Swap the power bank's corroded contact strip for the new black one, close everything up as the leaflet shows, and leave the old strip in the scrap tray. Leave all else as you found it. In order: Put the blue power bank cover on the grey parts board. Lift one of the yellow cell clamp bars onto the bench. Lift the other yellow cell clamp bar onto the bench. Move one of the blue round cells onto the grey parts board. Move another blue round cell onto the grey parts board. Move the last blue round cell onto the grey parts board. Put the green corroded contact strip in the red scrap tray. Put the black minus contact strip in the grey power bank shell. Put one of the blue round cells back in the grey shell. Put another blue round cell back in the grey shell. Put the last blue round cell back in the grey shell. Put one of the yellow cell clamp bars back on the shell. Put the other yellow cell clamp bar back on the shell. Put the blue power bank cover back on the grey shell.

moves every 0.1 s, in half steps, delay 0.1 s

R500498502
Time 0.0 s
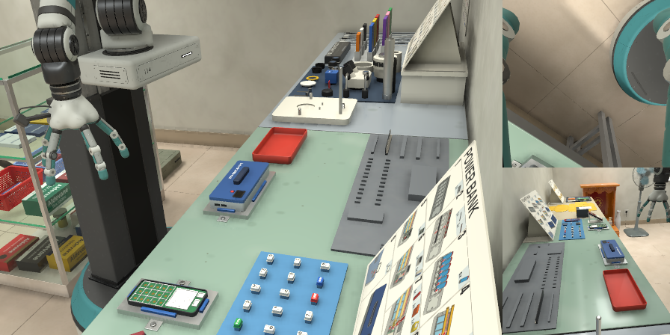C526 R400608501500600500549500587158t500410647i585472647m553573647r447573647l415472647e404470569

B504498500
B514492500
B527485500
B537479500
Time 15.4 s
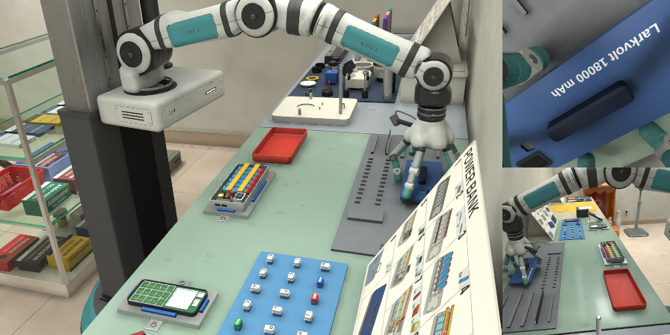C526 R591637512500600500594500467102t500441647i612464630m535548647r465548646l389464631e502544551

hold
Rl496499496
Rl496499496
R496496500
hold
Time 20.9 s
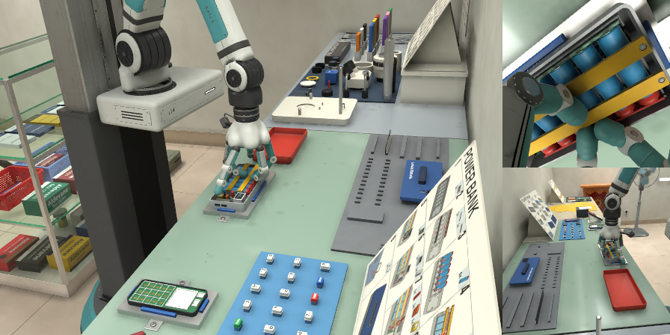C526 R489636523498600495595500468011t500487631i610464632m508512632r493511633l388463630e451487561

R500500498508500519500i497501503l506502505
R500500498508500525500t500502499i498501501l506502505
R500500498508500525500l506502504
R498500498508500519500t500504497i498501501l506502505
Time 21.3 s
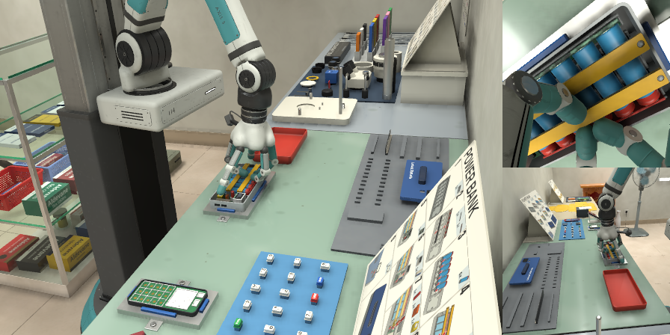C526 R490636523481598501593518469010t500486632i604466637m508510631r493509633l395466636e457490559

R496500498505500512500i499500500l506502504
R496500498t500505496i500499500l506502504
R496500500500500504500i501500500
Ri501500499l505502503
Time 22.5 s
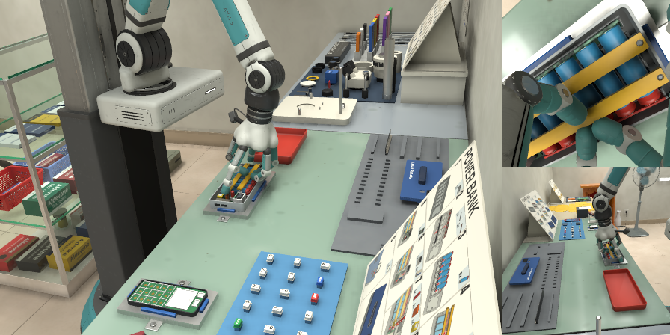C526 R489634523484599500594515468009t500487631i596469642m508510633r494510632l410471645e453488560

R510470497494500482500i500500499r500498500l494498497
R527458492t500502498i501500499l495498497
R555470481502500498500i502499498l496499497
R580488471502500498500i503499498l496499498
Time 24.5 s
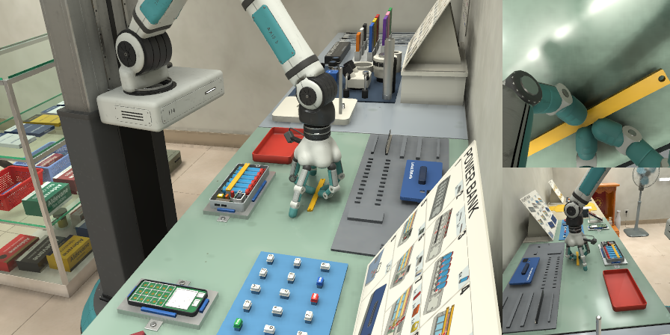C526 R528643510500600500595500468009t500487632i602466637m508510632r493510633l398466638e473504549

hold
Rm501501500r499501500
Rt500498500m501501500r499501500
Rt500497500m502503500r498503500
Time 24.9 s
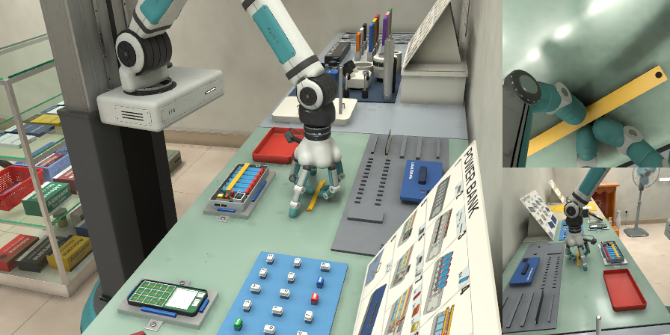C526 R528643510500600500595500468011t500486632i602466637m508511632r493511633l398466638e474504549

Rr498503500
hold
hold
Rl501501501
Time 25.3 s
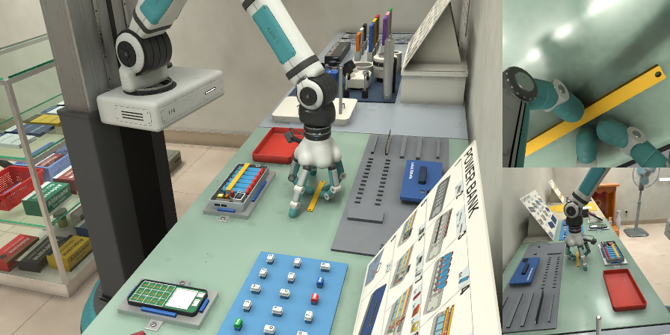C526 R528643510500600500595500468018t500483632i602466637m510514632r491514633l398466638e474504549

hold
Ri499501501
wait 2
R496496498
R496486498i498501501l502501501
R496474498
R496460500i504499498r499502500l496499497
R494448502t500499501i507498495m501501500l492498495
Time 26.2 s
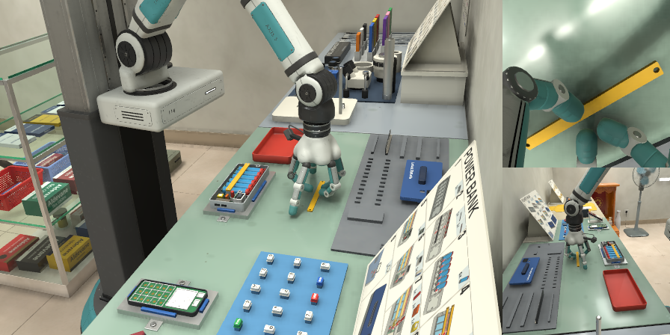C526 R528639509500600500595500468018t500483632i600468638m510514632r491514633l400467639e471501551

R486442505i508497494r499501500l492498494
R461450515498500500500i507497494l492498494
R436462523i506498495l495498495
R418480527498500502500t500499500l496498496
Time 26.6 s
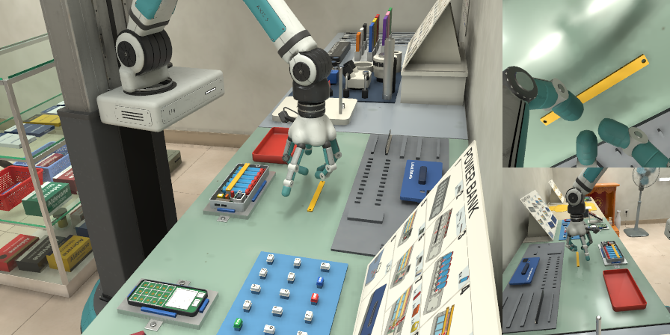C526 R522628512500600499595499468020t500482632i610464632m511515632r490515633l391465632e461493557

R410494528498500502500l498499498
R410500528498500502500i501500499
R412500528498500502500
R416498525
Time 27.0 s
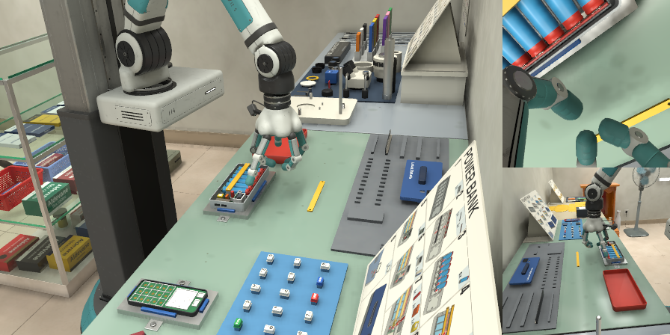C526 R500627518499600497595500468021t500481632i612464630m511515632r489515633l388463629e450486563

R422496525498500500500
R430502522
R441510519498500502500
R461518511
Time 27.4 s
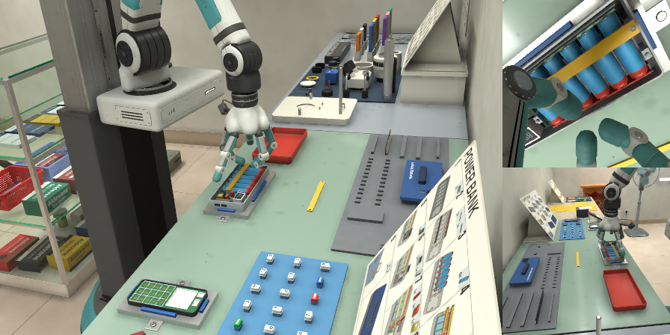C526 R486627523500600496595499468021t500481632i612464629m511515632r489515633l388463629e442483568

R478520506
R490514503
hold
hold
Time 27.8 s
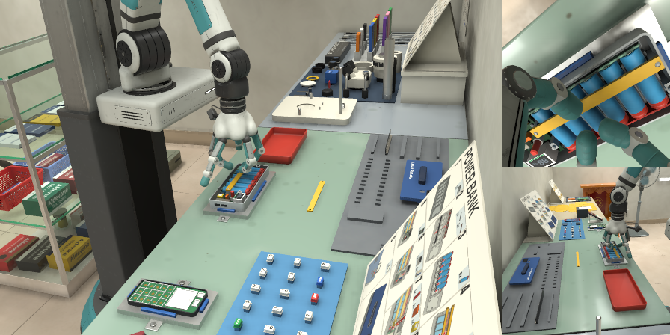C526 R482631524499600495595500468021t500481632i612464629m511515632r489515633l388463629e443483566

hold
hold
hold
R500500500
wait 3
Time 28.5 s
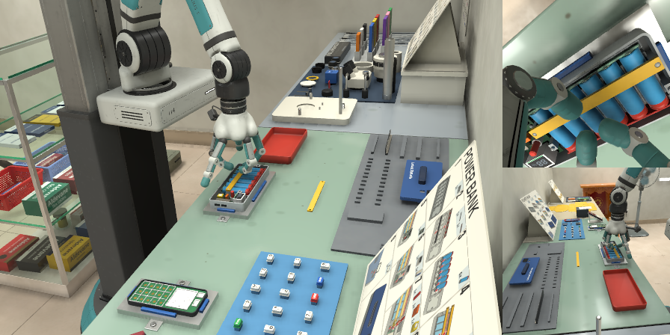C526 R482631524499600495595500468021t500481632i612464629m511515632r489515633l388463629e443483566

R500514502
R502528506498502500500
R502526504
R500518504
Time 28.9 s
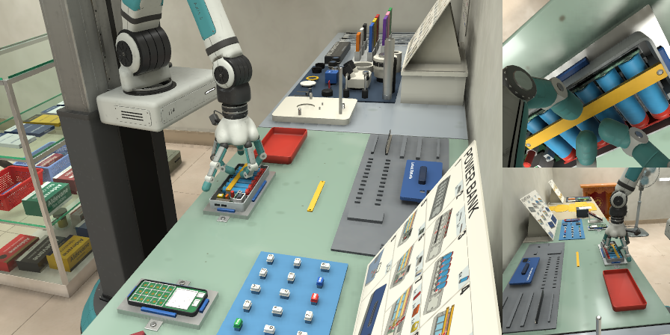C526 R483635525498600495594500467021t500481632i612464629m511515632r489515633l388463629e447485563

R500508502
hold
Rt500503500m499498501r502497500
Rt500504500m498497501r503496500
R498502500502500506500
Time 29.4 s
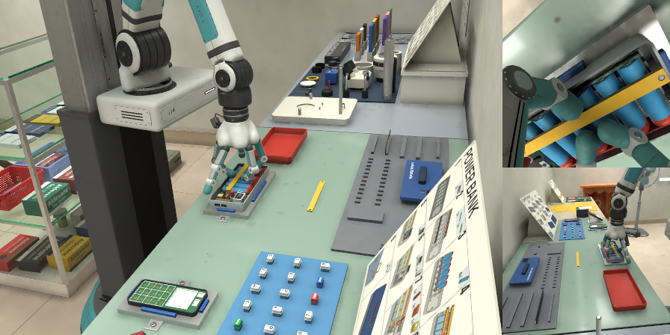C526 R483636525499600494594500467018t500483632i612464629m510514631r490514633l388463629e447485563

R498502502507500517500t500500501m498497501r503496500
R500502502508500523500m498497501r503496500
R500502500508500525500t500499500r503496500
R498500500508500523500m499498502r503496500
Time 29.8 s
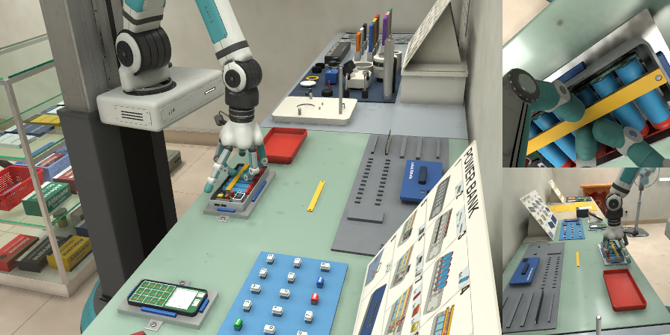C526 R483636525484599500593515468010t500483633i612464629m507510631r493509633l388463629e453488560

R496500500507500517500m498498502r501500500
R494500501m498498502
R494500501500500504500m498497501
Rt500501499m500501500r502498498
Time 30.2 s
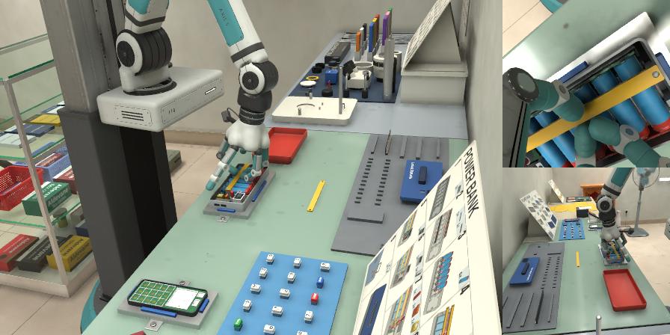C526 R484635525476597502592523468009t500483633i612464629m506508632r493508634l388463629e455489559

Rt500503498i498501502m499499499r504496497l502501502
Rt500505497i494502505m498498497r505495495l506502505
hold
Ri494502505r504495496l506502505
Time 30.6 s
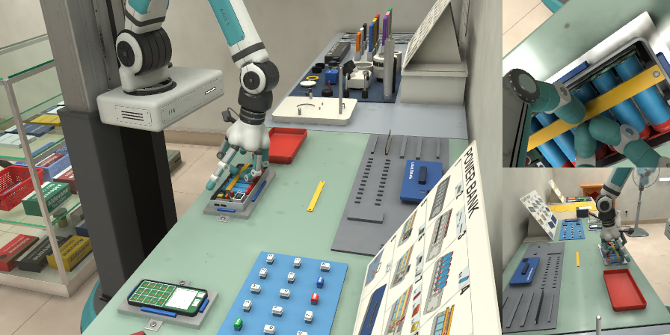C526 R484636525476597502592524468006t500487630i609465632m507508631r494508633l391465632e456489559

R492500503500500498500i494502505l506502505
R492502503497500486500i494502505l506502505
R492502505492500475500i494502504l506502504
R490502505489500471500i493502504l506502504
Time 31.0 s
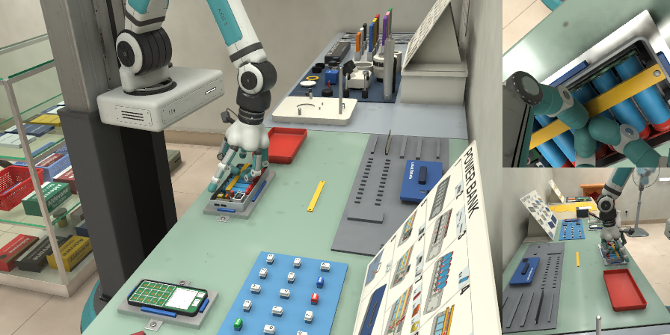C526 R484636525483599500593516468004t500488630i603467638m507507631r494507632l397467638e452487561

R490502503492500473500i493502504l506502504
Ri493502504l507502504
R492502503500500496500i493502504
Ri493502503m497498498
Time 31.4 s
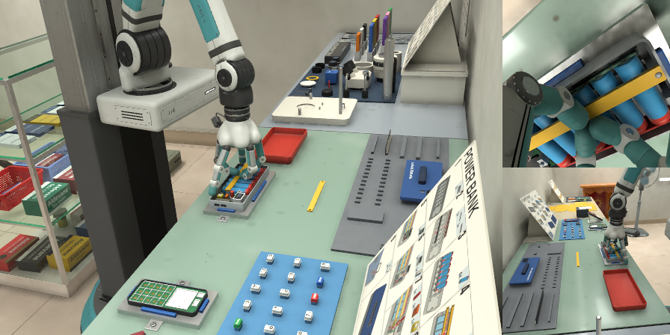C526 R484636525498600494595500467004t500489629i594470643m507508631r494507633l401468640e447485563

Rl507502504
R498498500500500500500
hold
Rl507502504
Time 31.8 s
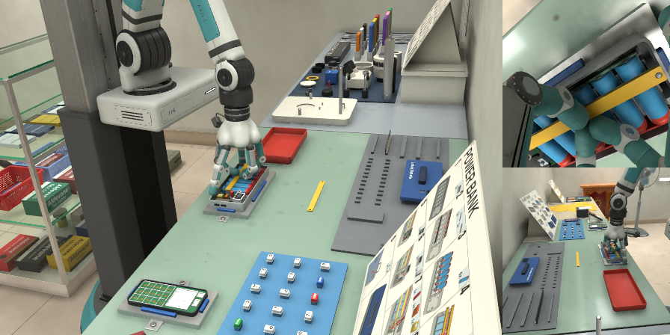C526 R484636525498600493595500468003t500489629i589471645m507507631r494506633l404469642e447485564

Rl506502503
R498498500500500500500
hold
R498500500l505502503
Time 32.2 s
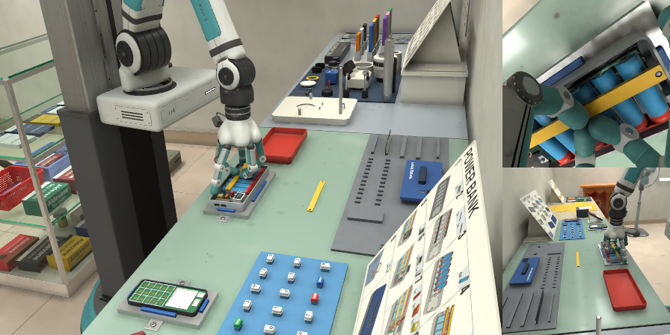C526 R484635525497600493595500468003t500489629i589471645m507506631r494506632l407470643e447485564

hold
Rm497499499r504497497l504501502
Rt500499501i505498498m498501500r502499498l499499499
Rt500496502i511496494m501505501r498504499l494497496
Rt500493503i517494490m503508502r495508500l487495492
Ri518494488m504508501r495509500
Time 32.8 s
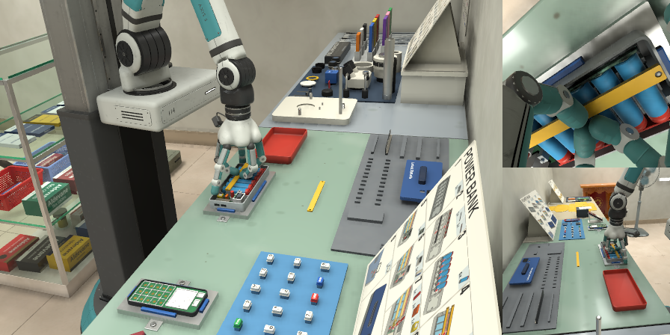C526 R484635525497600493595500468009t500486630i598468640m508510632r493509632l402469641e447485564

Rt500494503i515495489m503505501l487495490
R498500500t500495503l490497491
R496498502502500504500t500495503
R494496502507500507500t500495503i501500499
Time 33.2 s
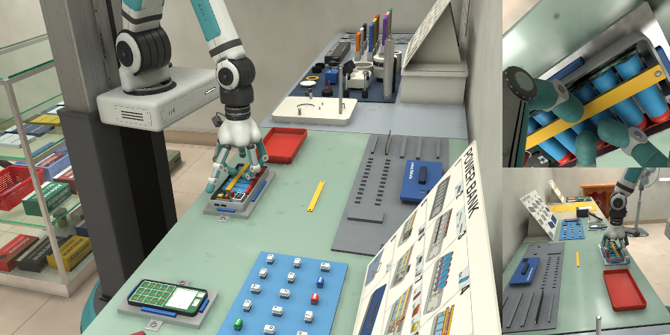C526 R483635525496600494595502468021t500481633i612463630m511514632r489515632l389464630e448485564

R496494502504500502500t500499500
R496492502499500492500t500502499
R496492500497500492500
hold
